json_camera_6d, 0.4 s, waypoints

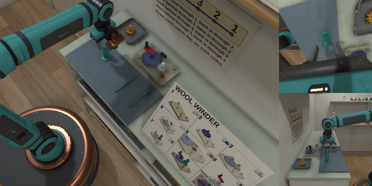R -160 -226 1103, -4 45 89, 72 -60 34, 48. Base. Camera 1001, 4 -44 -90
{"arm": {"position": [-0.160, -0.226, 1.103], "rotation": [-0.688, -0.662, 0.298, 0.724, -0.602, 0.337], "gripper": 0.048}, "base": [0.000, 0.000, 0.000]}

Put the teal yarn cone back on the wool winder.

{"arm": {"position": [-0.163, -0.209, 1.141], "rotation": [-0.688, -0.662, 0.298, 0.724, -0.602, 0.335], "gripper": 0.048}, "base": [0.000, 0.000, 0.000]}
